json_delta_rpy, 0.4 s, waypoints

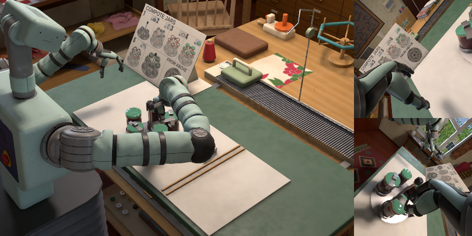R 467 -30 178, -1 0 -100, 30 95 -1, 11, tips 12 27 105, 18 51 106, 3 52 105. L 509 340 175, 0 0 -100, -100 8 0, 72, tips 13 3 104, 18 -82 105, 4 -81 105. Base. Camera -345 -1130 1195, 50 63 -60, 77 -63 -1

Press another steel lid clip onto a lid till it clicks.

{"right": {"position": {"x": 4.9, "y": 19.6, "z": -5.9}, "rotation": {"roll": 0.3, "pitch": -0.6, "yaw": 4.4}, "grip": 0.00, "thumb": {"thumb_x": 1.1, "thumb_y": 11.6, "thumb_z": -3.6}, "index": {"index_x": -0.7, "index_y": -8.4, "index_z": -2.8}, "middle": {"middle_x": 0.2, "middle_y": -3.7, "middle_z": -1.5}}, "left": {"position": {"x": -0.1, "y": -0.1, "z": 0.1}, "thumb": {"thumb_x": 0.1, "thumb_y": -0.1, "thumb_z": 0.0}, "index": {"index_x": 0.0, "index_y": -0.2, "index_z": 0.0}, "middle": {"middle_x": 0.1, "middle_y": -0.2, "middle_z": 0.0}}, "base": {"forward": 0.2, "left": -0.2, "turn_left": 0.0}}
